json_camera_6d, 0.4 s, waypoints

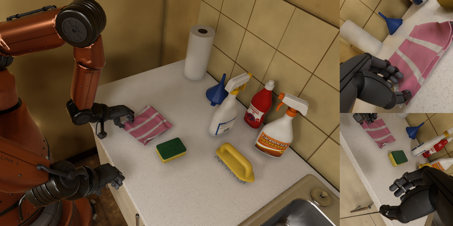R -170 194 659, -8 68 73, 65 -52 55, 27, tips 13 19 105, 18 59 105, 3 59 105, -11 59 102. L -167 40 972, 16 53 83, -78 58 -22, 22, tips 12 -23 104, 17 -58 106, 3 -58 105, -10 -58 102. Camera 768, 8 -68 -73
{"right": {"position": [-0.170, 0.194, 0.659], "rotation": [-0.757, -0.519, 0.397, 0.648, -0.523, 0.554], "gripper": 0.027, "thumb": [0.013, 0.019, 0.105], "index": [0.018, 0.059, 0.105], "middle": [0.003, 0.059, 0.105], "ring": [-0.011, 0.059, 0.102]}, "left": {"position": [-0.167, 0.040, 0.972], "rotation": [0.598, 0.618, -0.511, -0.785, 0.580, -0.217], "gripper": 0.022, "thumb": [0.012, -0.023, 0.104], "index": [0.017, -0.058, 0.106], "middle": [0.003, -0.058, 0.105], "ring": [-0.010, -0.058, 0.102]}}

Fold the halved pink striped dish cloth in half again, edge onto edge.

{"right": {"position": [-0.169, 0.193, 0.660], "rotation": [-0.757, -0.519, 0.397, 0.648, -0.522, 0.554], "gripper": 0.027, "thumb": [0.012, 0.019, 0.104], "index": [0.018, 0.060, 0.105], "middle": [0.003, 0.059, 0.105], "ring": [-0.011, 0.059, 0.102]}, "left": {"position": [-0.159, 0.032, 0.984], "rotation": [0.599, 0.618, -0.509, -0.785, 0.579, -0.220], "gripper": 0.027, "thumb": [0.013, -0.019, 0.105], "index": [0.017, -0.057, 0.106], "middle": [0.003, -0.058, 0.106], "ring": [-0.010, -0.059, 0.102]}}
